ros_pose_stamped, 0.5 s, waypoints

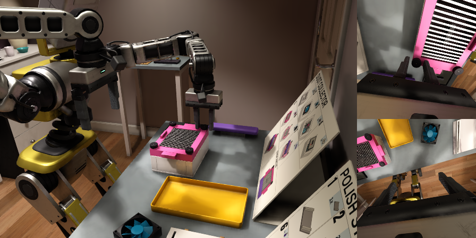R 282 -192 1064, 0 0 -100, 0 -100 0, 110. L 437 129 898, -1 0 -100, -100 -1 1, 36. Base. Camera 710 -734 1351, -35 83 -43, 93 36 -6
right_pose: {position: {x: 0.2820, y: -0.1918, z: 1.0643}, orientation: {x: -1.000, y: 0.000, z: 0.000, w: 0.001}}
right_gripper: {position: 0.1100}
left_pose: {position: {x: 0.4371, y: 0.1292, z: 0.8979}, orientation: {x: 0.709, y: -0.705, z: -0.002, w: 0.002}}
left_gripper: {position: 0.0363}
base: {forward: 0.0000, left: 0.0000, turn_left: 0.000}

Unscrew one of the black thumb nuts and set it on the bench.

left_pose: {position: {x: 0.4370, y: 0.1290, z: 0.8979}, orientation: {x: 0.710, y: -0.704, z: -0.002, w: 0.002}}
left_gripper: {position: 0.0306}
base: {forward: -0.0001, left: 0.0000, turn_left: 0.000}
